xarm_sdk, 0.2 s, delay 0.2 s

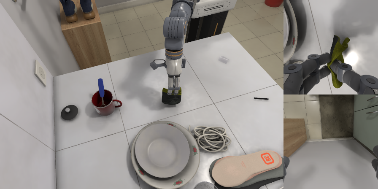R 668 46 257, 0 0 -100, 0 100 0, 126, tips 0 -75 146, 12 74 147, -12 74 147. L 395 684 98, 9 30 -95, -26 -91 -31, 0, tips 0 8 146, 12 -7 147, -12 -7 147. Camera 599 1068 696, -12 -56 -82, -96 29 -6
right.set_servo_cartesian([667.8, 46.1, 256.9, 179.9, 0.0, 180.0])
right.set_gripper_position(850)
right.move_thumb(0.0, -74.9, 145.6)
right.move_index(11.5, 73.6, 146.7)
right.move_middle(-11.5, 73.6, 146.7)
left.set_servo_cartesian([394.6, 683.6, 97.9, -161.7, 0.0, -16.1])
left.set_gripper_position(0)
left.move_thumb(0.0, 7.9, 146.1)
left.move_index(11.5, -7.2, 147.3)
left.move_middle(-11.5, -6.9, 147.4)

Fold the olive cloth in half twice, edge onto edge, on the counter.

right.set_servo_cartesian([667.8, 46.3, 256.9, 179.9, 0.0, 180.0])
left.set_servo_cartesian([387.2, 660.8, 65.2, -160.4, 0.5, -16.1])
left.set_gripper_position(4)
left.move_thumb(0.0, -5.1, 140.3)
left.move_index(11.5, 3.0, 143.0)
left.move_middle(-11.5, 3.2, 143.1)
